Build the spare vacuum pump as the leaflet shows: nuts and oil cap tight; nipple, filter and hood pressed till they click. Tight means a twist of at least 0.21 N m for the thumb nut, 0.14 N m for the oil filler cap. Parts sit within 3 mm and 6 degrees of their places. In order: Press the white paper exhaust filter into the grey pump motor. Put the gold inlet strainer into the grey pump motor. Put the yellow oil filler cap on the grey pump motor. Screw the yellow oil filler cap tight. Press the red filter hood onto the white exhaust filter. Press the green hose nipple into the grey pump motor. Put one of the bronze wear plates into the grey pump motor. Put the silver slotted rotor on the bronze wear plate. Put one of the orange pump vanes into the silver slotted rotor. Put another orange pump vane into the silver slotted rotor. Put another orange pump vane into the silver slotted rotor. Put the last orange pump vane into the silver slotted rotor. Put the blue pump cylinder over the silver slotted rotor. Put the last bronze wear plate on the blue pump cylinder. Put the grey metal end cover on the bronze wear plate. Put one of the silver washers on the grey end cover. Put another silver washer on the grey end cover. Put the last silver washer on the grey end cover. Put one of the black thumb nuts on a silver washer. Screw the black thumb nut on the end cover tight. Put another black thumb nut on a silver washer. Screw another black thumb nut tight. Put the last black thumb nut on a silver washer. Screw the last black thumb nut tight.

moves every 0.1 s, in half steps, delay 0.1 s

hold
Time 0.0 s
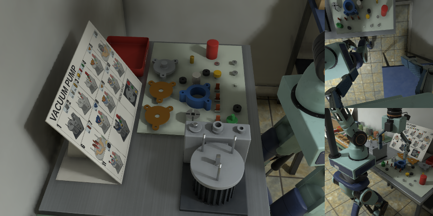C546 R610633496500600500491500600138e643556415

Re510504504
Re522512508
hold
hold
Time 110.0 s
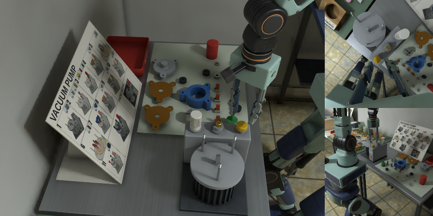C546 R547663400499600500423500563043e621547416

R494498585500522497500
R496506592501520498500
R495506591503520500500
R496504590502522501503
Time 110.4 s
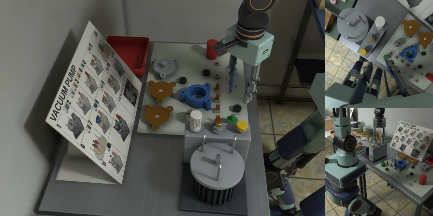C546 R546663419500600499434501575045e620547418

R496506587500520500500
R496508587501520498503
R495510588503520500500
R496512587502520501500
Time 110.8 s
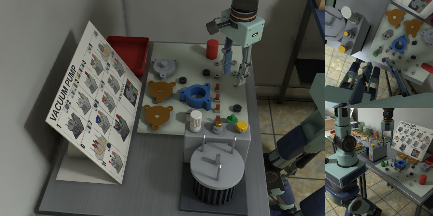C546 R545664438501600499446501584049e616547420

R499516587502520501500
R497518588503522500503
R497518588503522500500
R497516588502520501500
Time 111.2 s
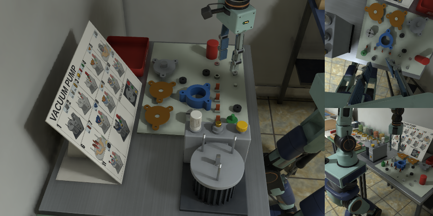C546 R544668457500600499460501592052e608549424

R497516585500520500500
R496518587501520498503
R494520583503520500500
R496518584502520501500
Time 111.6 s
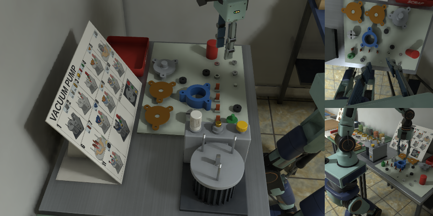C546 R543671474501600499473501596055e600552429

R496518587502522501500
R496520587502520501503
R496518584502520501500
R497516585502520501500
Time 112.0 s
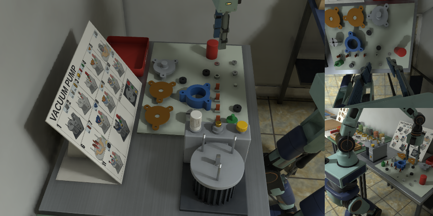C546 R542676495500600499490501599058e588559440

R497520585503520500500
R497526582503520500500
R499542568502518501500
R499560550502512501505
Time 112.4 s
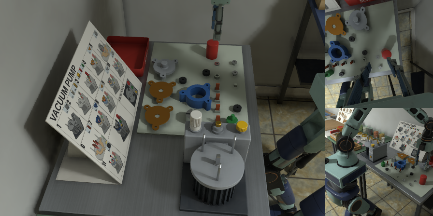C546 R542681513501600499505501600058e581567451

R498568527
R496568510502502501500
R500556503502500501497
R503544500
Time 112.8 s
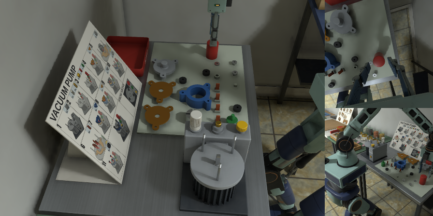C546 R542695518500600499509501600063e576574457

R500532500
R497518500
R498508499
hold
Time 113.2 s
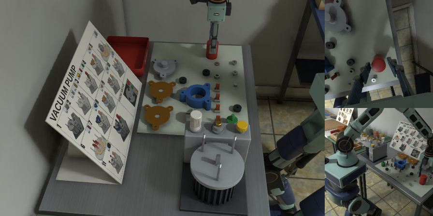C546 R541701518500600500509500600060e575576459

hold
hold
R500500500500500500460
R500500500500500500460
R500500500500500500460
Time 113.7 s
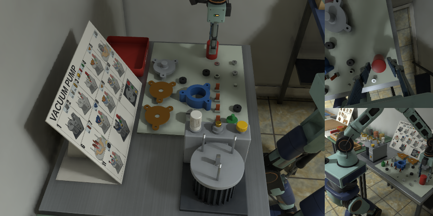C546 R541701518500600500509500600058e575576459

R500500500500500500460
R500500500500500500460
R500500500500500500490
R500500500500500500490
R500500500500500500490
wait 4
R501494498
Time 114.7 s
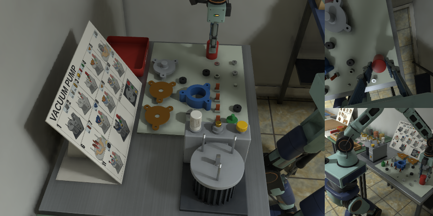C546 R541701518500600500509500600044e575576459

R501488498
R501476498
R501464498
R500446500
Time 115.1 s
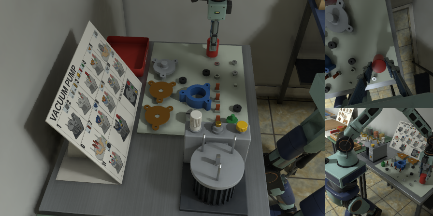C546 R542696518500600500509500600044e576573457

R498434499
R497426495
R493420486
R491424468498502499500
